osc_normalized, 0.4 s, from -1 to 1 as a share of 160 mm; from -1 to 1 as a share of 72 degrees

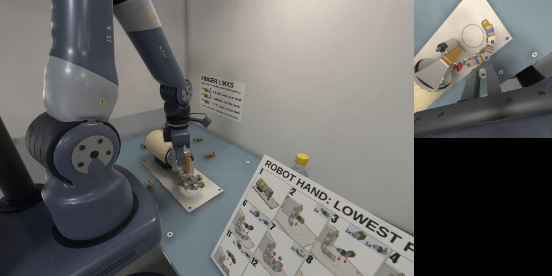R 316 67 156, 1 1 -100, -42 -91 -2, 15. Base. Camera 37 -369 500, 60 66 -46, 75 -66 3

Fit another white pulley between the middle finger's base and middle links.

[0.020, -0.039, -0.105, 0.000, 0.000, 0.000, 1.00, 0.000, 0.000, 0.000]
